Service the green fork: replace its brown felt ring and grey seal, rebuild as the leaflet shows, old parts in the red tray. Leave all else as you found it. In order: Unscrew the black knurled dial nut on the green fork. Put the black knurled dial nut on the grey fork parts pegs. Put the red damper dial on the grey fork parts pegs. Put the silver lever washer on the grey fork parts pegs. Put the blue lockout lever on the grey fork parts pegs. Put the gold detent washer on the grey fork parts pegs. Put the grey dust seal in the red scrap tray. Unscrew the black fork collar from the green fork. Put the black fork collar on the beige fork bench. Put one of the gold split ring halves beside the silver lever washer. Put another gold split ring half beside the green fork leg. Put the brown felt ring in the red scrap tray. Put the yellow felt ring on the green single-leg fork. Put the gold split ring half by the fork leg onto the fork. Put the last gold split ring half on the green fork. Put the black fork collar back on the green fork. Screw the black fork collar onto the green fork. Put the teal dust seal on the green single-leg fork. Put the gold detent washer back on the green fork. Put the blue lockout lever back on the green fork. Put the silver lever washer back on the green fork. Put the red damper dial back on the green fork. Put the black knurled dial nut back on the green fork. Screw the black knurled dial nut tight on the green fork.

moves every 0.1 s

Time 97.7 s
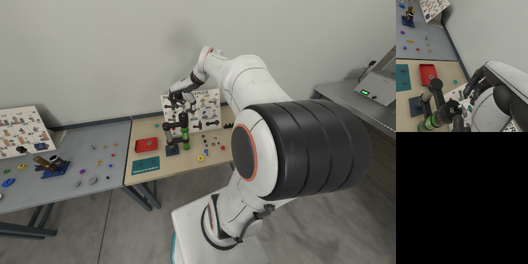C548 R479610392500600500416500554030t523531657i523603658m509562605r486557594l470555584e523532277 E477548

Rt501497505i500505507m500500506
Rt502485514i502520517m499503529
Rt503469518i507535518m498532558
Rt502462511i509535508m500576560
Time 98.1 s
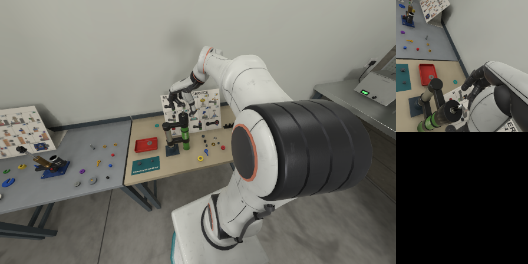C548 R479610392500600500416500554082t525505675i527635678m507581657r486557594l470555584e523532277 E477548

Rt499472503i508517502m502571536
Rt496487499i504506499m502548509
Rt496495499i502503499m501520500
hold
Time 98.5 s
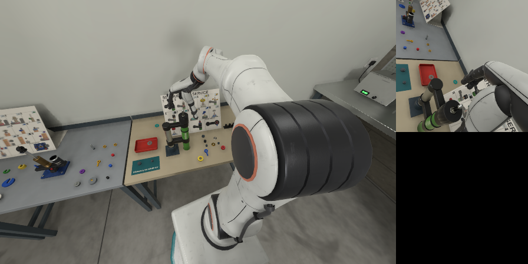C548 R479610392500600500416500554136t521484675i533648677m509648678r486557594l470555584e523532277 E477548

Rt499503501i500500501m500501500
R501503499t500512502i500490502m500492500
R501509498i500484501m500489500
R501514498t500511500m500489500
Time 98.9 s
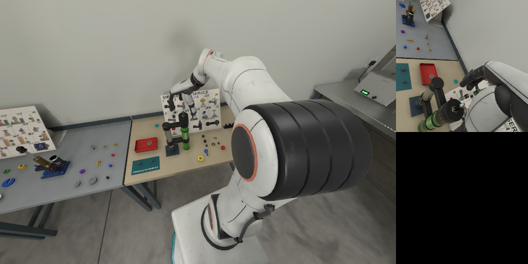C548 R479613392500600500416500554120t521496677i533634678m509639678r486557594l470555584e523532277 E477548

R500516499t500509500i500491500m500489500
R500513500t500509500i500489500m500488500
R500510499t500510500i500489500m500488500
R501506499t500510500i500490500m500488500
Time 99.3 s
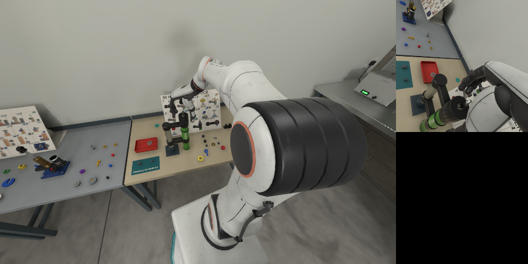C548 R479618392500600500416500554093t521508677i533621678m509623678r486557594l470555584e523532278 E477548

Rt500509500i500490500m500488500
Rt500509500i500496500m500495500
Rt500508500i500496500m500495500
Rt500503499i500496499m500496499r500500499
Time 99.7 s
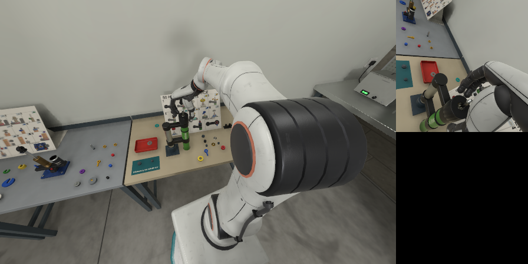C548 R479618392500600500416500554073t521519677i533613678m509614678r486557594l470555584e523532278 E477548

Rt501518498i499488499m500487498r500500496l500501497
Rt500500499i500499500m500499500r500501500l500500501
R500500499t500497501i501504501r500500501l500500501
Rr500500502
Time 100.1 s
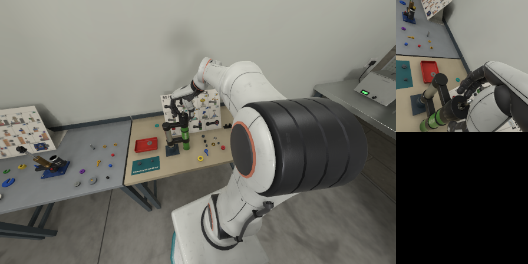C548 R479619392500600500416500554068t521522677i534611678m509611678r486557593l469556584e523532278 E477548

Rt500498500i500502500
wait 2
Rt500504500i500496500m500497500
Rt500510500i500491500m500491500
Rt500512500i500488500m500488500
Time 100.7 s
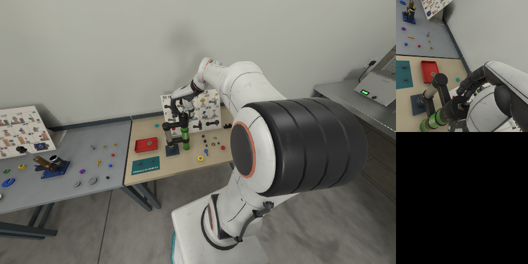C548 R479619392500600500416500554056t521528676i533605678m509605678r486557594l469556584e523532278 E477548

Rt500511500i500487500m500488500
Rt500498500i500497500m500497500
Rt501511498i499497499m500497498r500500498l501500499
Rt502528493i498489497m500490496r500500496l501501496
Rt504542487i498482495m499483493r500500496
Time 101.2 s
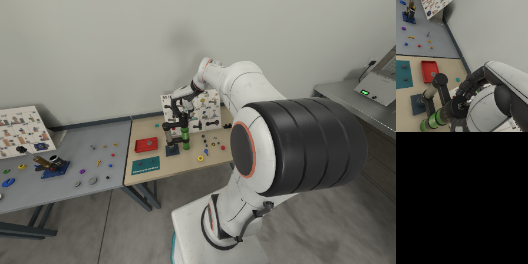C548 R479619392500600500416500554047t522531676i533599678m509599677r486557592l470556583e523532278 E477548

Rr500500496l501501496
Rt503542486i498478494m500479493r500500496l501501497
Rm500480493r500501496l501501497
Rr500501496l500501497
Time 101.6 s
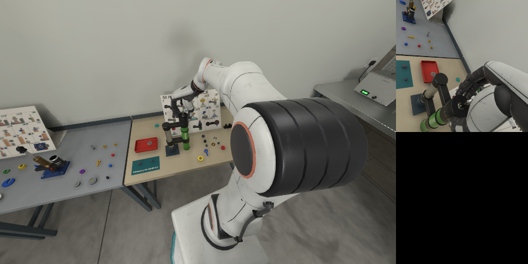C548 R479619392500600500416500554045t522533676i534599678m509599677r486558586l470557578e523532278 E477548

Rr500501496l500501497
R499499500500497500500
R499499500500489500500r499501497l500501497
R499499500500481500500
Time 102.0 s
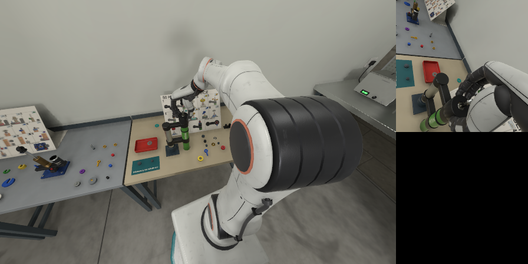C548 R479619392500600500412500548045t524532676i534599678m508598677r486559582l469559574e523532280 E477548

R499499499500477500500r500502498
R499499499500476500500
R499500499499476500500t499543486m500482494r500502498l500500499
R499500499499476500500
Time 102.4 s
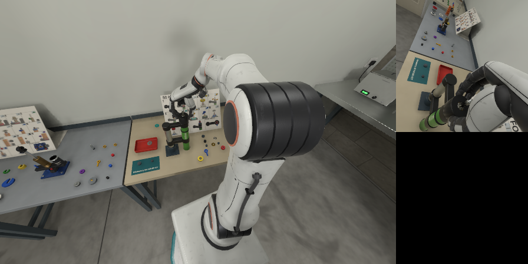C548 R479619392501600501401500516045t524532676i534599678m508598677r486560580l469559573e522533290 E477548

R499500499499476500500
R499500499499478500500
R499500499499487500500
hold
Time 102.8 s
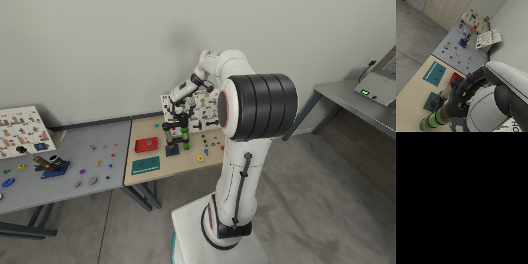C548 R479619391500600501401500487045t521532676i534598678m508598677r486561579l469559572e521535299 E477548

hold
R500499499500500500500
hold
hold
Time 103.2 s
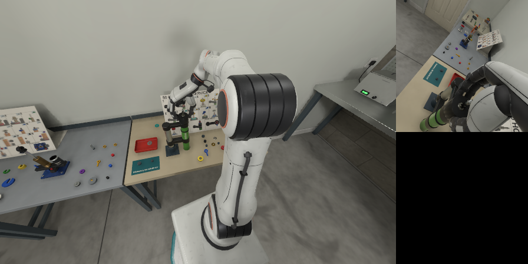C548 R479619391500600501401500487045t521532676i534598678m508598678r486561579l469559572e521535300 E477548

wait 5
Rt503539488i497481495m500482494
Rt501518496i499491498m500492497
Rt500499500i500501500m499500500
Rm500501500
Rt500499500i500502500m500502500
Ri500502500m500502500
Rt500498500i500504500m500504500
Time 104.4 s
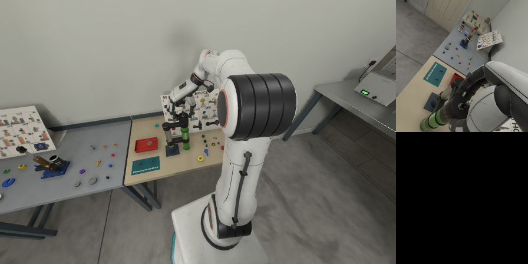C548 R479618391500600501401500487051t521529677i534601678m508601678r486561579l469559572e521535300 E477548

Rt500492500i500509500m500509500r500498506l501498505
Rt501487500i500513500m501513500r500498505
Rt501485500i500516500m501516500r500497509l501497508
Rt500486500i500517500m501517500l500499505
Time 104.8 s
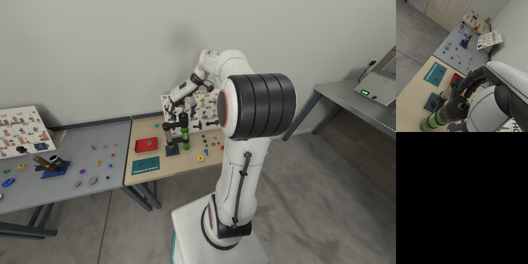C548 R479618391500600501401500487079t521516677i534615678m509616678r486558586l469557578e521535300 E477548

Rt500485500i500517500m500517500r500500505l500500504
Rt500484500i500516500m500516500r500500503l501500502
Rt500484500i499516500m500516500r500500503l501500502
Rt500486499i499513499m500514500r500500503l501500502
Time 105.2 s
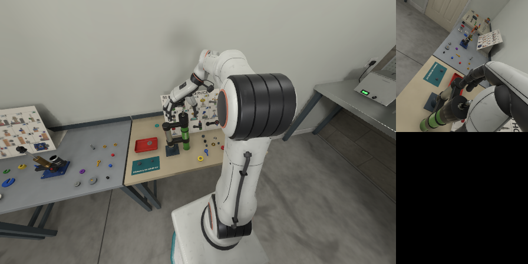C548 R479618391500600501401500487123t521495677i534639678m509638678r486557592l470556583e521535300 E477548

Rm500508500r500500502l500499502
hold
Ri500501500
hold
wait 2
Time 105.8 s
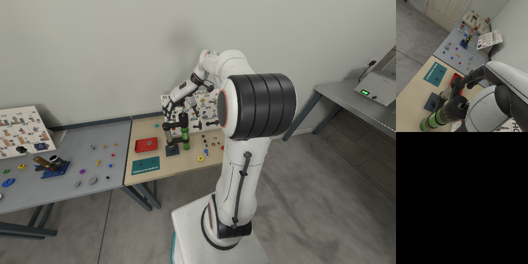C548 R479618391500600501401500487136t521487676i533646677m509646678r486557594l469555585e521535300 E477548

R496499494
R488499487499500500500
R482498481
R479498477
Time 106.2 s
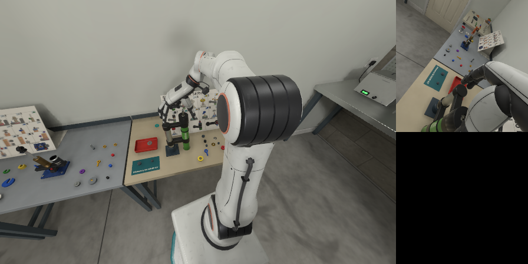C548 R473618385501600500401501487136t521487676i533646678m509646678r486557594l469555585e521534296 E477548

R476498477
R475498479
R473498484
R470499490
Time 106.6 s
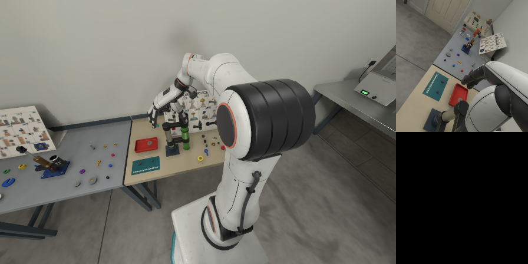C548 R461618378501600500401501487136t521487676i533646678m509646678r486557594l469555585e520533290 E477548

R472499499
R477499507
R490499513
R503500515
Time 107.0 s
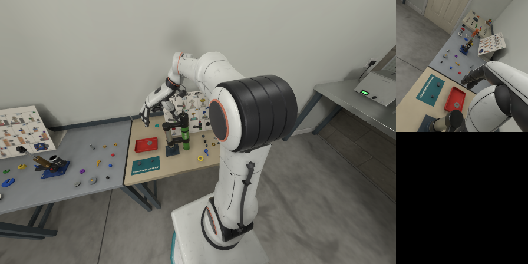C548 R454618381501600499401501487136t522487676i533646678m509646678r486557594l469555585e518534294 E477548

R514500509
R521500501
R525500502t495494498
R524500509t493493498
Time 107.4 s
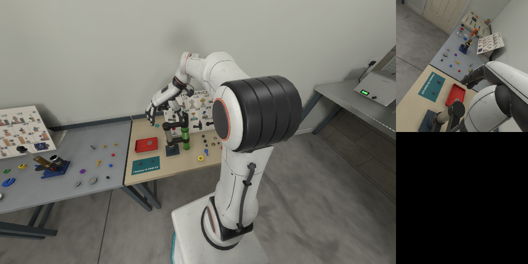C548 R461618383500600500401500488134t528491677i533646678m509646678r486557594l469555585e519534294 E477548

R519500517t491492497
R512500523t487494498
R503500526t485499499
R493500525t485506501
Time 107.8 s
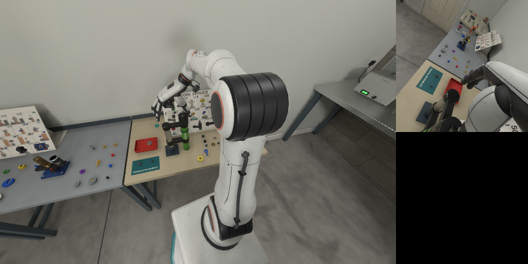C548 R465618391500600500401500488136t519475672i533646678m509646678r486557594l469555585e518535300 E477548

R484500518t490512503
R479500510t496513504
R478499500t502512504
R479499491t506510503
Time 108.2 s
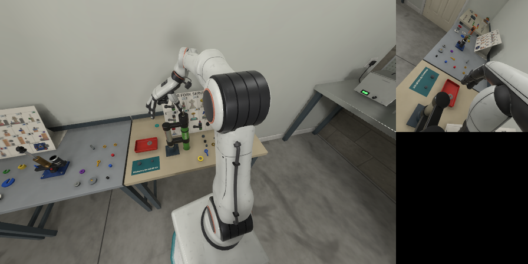C548 R456618395501600499401501487136t512489675i533646678m509646678r486557594l469555585e516537307 E477548

R485499484t507506502
R491499478t508502501
R500499475t509498501
R509499475t512494500
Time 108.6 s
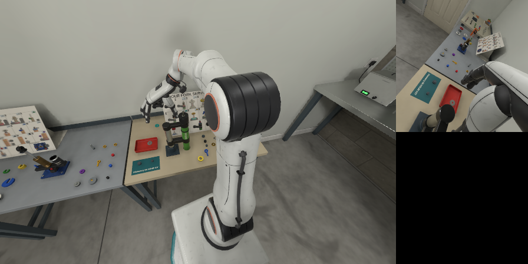C548 R453618386501600500401501486128t517497678i533646678m509646678r486557594l469555585e516535300 E477548

R518500482t510491498
R523500489t507490497
R525501499t503488497
R524500508t499493498
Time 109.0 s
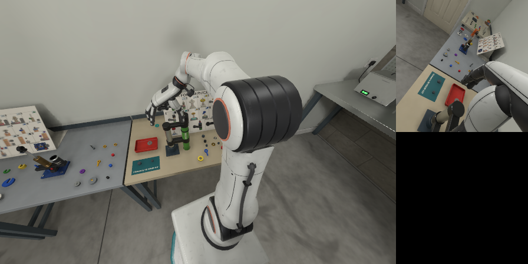C548 R461617383500600500401500487134t530492677i533646678m509646678r486557594l469555585e519534294 E477548

R519500517t496498499
R513500523t492501500
R502500525
R493499525
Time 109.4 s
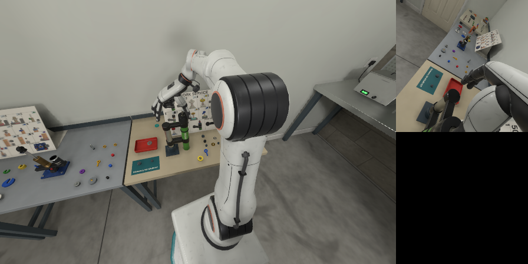C548 R465618391500600500401500489136t535479673i533646678m509646678r486557594l469555585e518535300 E477548

R483499519t485511503
R475499511t483514503
R473500499t492514503
R477500490t499510502
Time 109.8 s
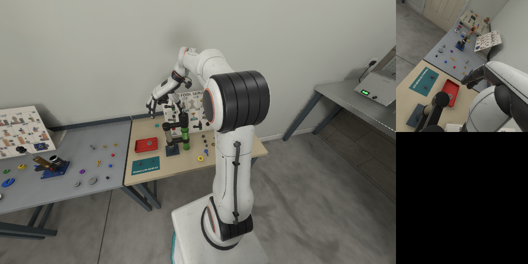C548 R456618395501600499401501486134t512491675i533646678m509646678r486557594l469555585e516537307 E477548

R486499489t503504501
Rt505500501
Rt506495500
Rt507494500
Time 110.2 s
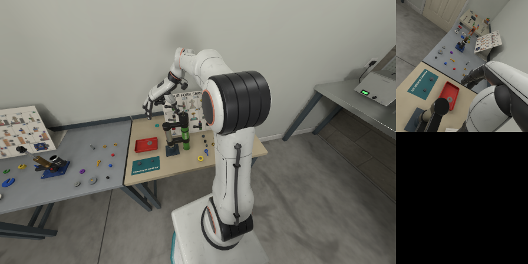C548 R454617393501600500401501486132t515493677i533646678m509646678r486557594l469555585e515537305 E477548

Rt508493499
R500499492t509492498
R498499482t510492498
R502499475t512493499
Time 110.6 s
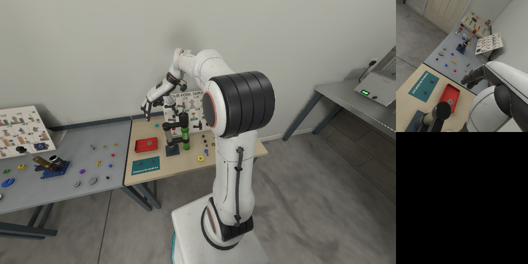C548 R452617389500600500401500485131t515494676i533646678m509646678r486557594l469555585e516536303 E477548

R510500474t515493499
R519501480t513493499
R524500490t507494499
R525499499t501497499
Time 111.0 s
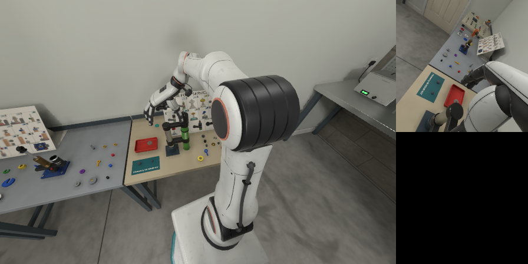C548 R459617382500600500401500487134t532491677i533646678m509646678r486557594l469555585e519534295 E477548

R522499507t496499500
R517500515t494500500
R512500522t492500500
R502500525t488501500
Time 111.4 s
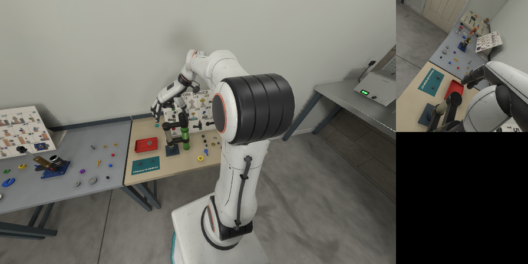C548 R465617389500600499401500488136t537484675i533646678m509646678r486557594l469555585e519534298 E477548

R492500525t484505501
R483500519
R475500511t484515503
R474501499t494514503
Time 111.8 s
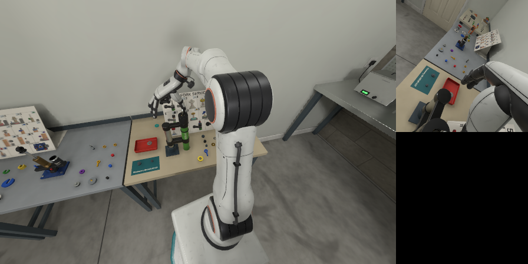C548 R459617396501600499401501486136t514487674i533646678m509646678r486557594l469555585e516537306 E477548

R477500490t500509502
R484499482t504504501
R491498478t506501501
R500498476t508499501
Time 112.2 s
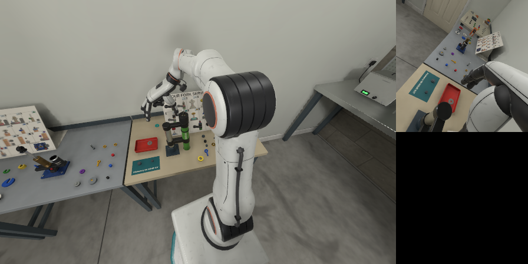C548 R453617389501600500401501486129t512496676i533646678m509646678r486557594l469555585e516536303 E477548

R509499476t511496501
R517500481t511494500
R523500489t508493499
R525501499t505491498
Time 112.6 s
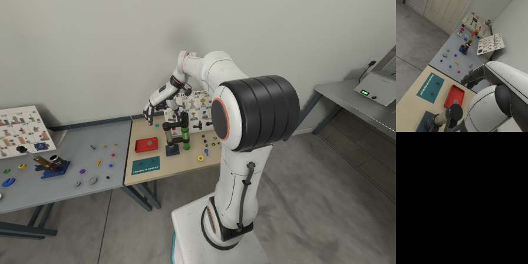C548 R459617382500600500401500487128t528497678i533646678m509646678r486557594l469555585e519534295 E477548

R524501508
R518500516t496495499
R512500522t492496499
R502500525t487499500
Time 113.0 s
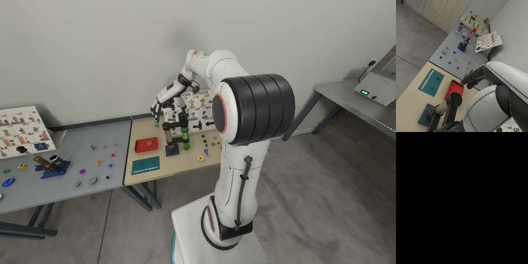C548 R465617389500600499401500489136t537485675i533646678m509646678r486557594l469555585e519534298 E477548

R493500526t486503501
R483499520t484511503
R475499511t483516503
R473500499t492515503
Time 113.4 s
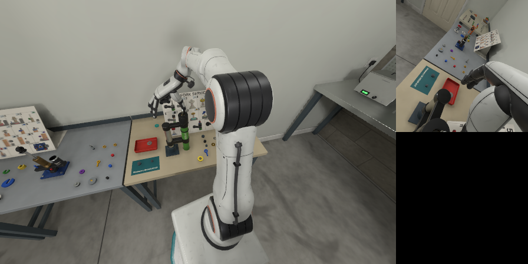C548 R459617396501600499401501487136t513487674i533646678m509646678r486557594l469555585e516537306 E477548

R477500490
R485499483t503503501
R492499478t505500501
R500498476t508496501
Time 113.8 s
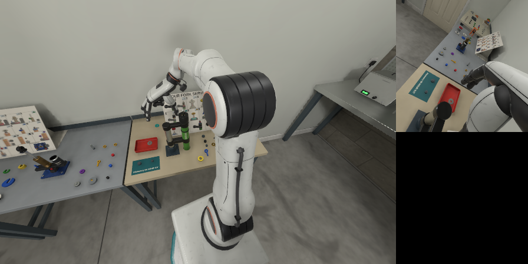C548 R453617389501600500401501486129t511496676i533646678m509646678r486557594l469555585e516536303 E477548

R508499476t512493500
R517500481t512491499
R523500489t509491498
R526501499t505490498
